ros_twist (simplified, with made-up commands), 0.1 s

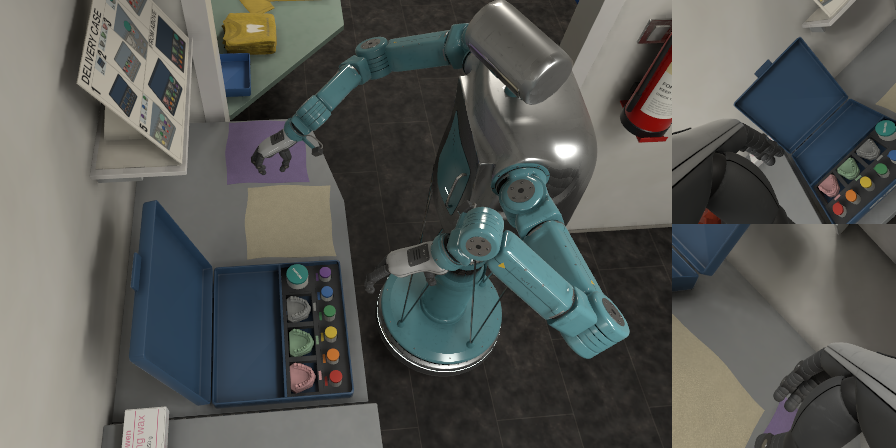R 588 -102 112, 5 0 -100, 99 11 5, 36, tips 16 21 124, 21 72 125, 4 72 125. L 329 415 419, 0 0 -100, -100 0 0, 96, tips 15 12 123, 21 -106 124, 4 -106 125. Base. Camera 523 939 1454, -6 -54 -84, -100 6 4

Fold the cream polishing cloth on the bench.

right_twist: {linear: {x: 0.016, y: 0.005, z: -0.007}, angular: {x: 0.00, y: 0.00, z: 0.00}}
right_gripper: {position: 0.036}
right_thumb: {thumb_x: 0.000, thumb_y: 0.000, thumb_z: 0.000}
right_index: {index_x: 0.000, index_y: 0.000, index_z: 0.000}
right_middle: {middle_x: 0.000, middle_y: 0.000, middle_z: 0.000}
left_twist: {linear: {x: 0.064, y: -0.064, z: -0.053}, angular: {x: 0.00, y: 0.00, z: 0.00}}
left_gripper: {position: 0.086}
left_thumb: {thumb_x: 0.000, thumb_y: -0.047, thumb_z: 0.001}
left_index: {index_x: 0.000, index_y: 0.047, index_z: 0.001}
left_middle: {middle_x: 0.000, middle_y: 0.048, middle_z: 0.000}
cmd_vel: {linear: {x: 0.000, y: 0.000}, angular: {z: 0.00}}
